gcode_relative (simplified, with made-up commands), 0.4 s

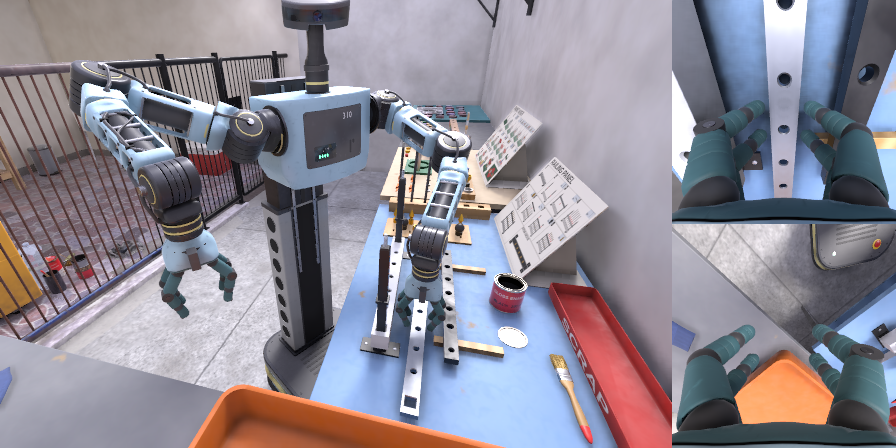R 272 -459 230, 0 1 -100, 18 98 0, 59, tips 19 -38 131, 19 37 131, -19 37 131, -19 -37 131. L 456 -36 29, 0 0 -100, 85 53 0, 40, tips 19 28 131, 19 -28 131, -19 -28 131, -19 27 131. Base. Camera 784 -570 618, -67 57 -47, 66 75 -3

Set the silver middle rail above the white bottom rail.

T1 G91 G1 X0.0 Y0.0 Z0.0 A0.0 B0.0 C0.0 S59.2
T2 G91 G1 X0.0 Y0.0 Z-4.2 A0.0 B0.0 C0.0 S40.4
